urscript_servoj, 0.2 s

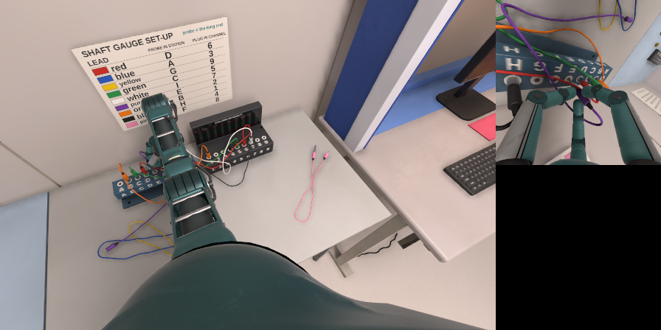R joints -14 49 55 -2 -104 -80, 603 213 999, -3 61 -79, -5 79 61, 13, tips 0 -13 150, 13 8 151, -14 8 151. Torso joints 763. Base. Camera 100 -15 1646, 55 -11 -83, -20 -98 0
servoj([-0.2398, 0.8512, 0.9529, -0.0434, -1.8076, -1.3991])
rq_move(233)
set_thumb([0.000, -0.013, 0.150])
set_index([0.013, 0.008, 0.151])
set_middle([-0.014, 0.008, 0.151])
set_torso([0.763])
set_base([0.000, 0.000, 0.0000])

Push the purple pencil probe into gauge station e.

servoj([-0.2915, 0.8873, 0.9211, -0.1596, -1.8415, -1.3778])
rq_move(209)
set_thumb([0.000, -0.020, 0.153])
set_index([0.020, 0.012, 0.152])
set_middle([-0.020, 0.011, 0.152])
set_base([0.000, 0.000, 0.0003])
